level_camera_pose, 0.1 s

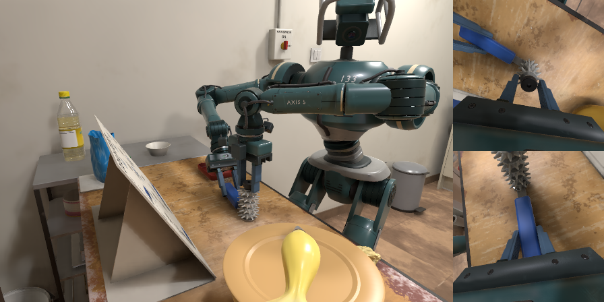R 13 398 800, 21 77 -61, -94 0 -33, 34. L 55 315 675, 0 100 0, 62 0 -79, 40. Base. Camera 414, 0 32 95, 100 0 0
R503599450521577439406500467034 L514579419500600500562500421040 B500500500

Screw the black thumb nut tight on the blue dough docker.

R503599450521577439406500467000 L514578419500600500590500457040
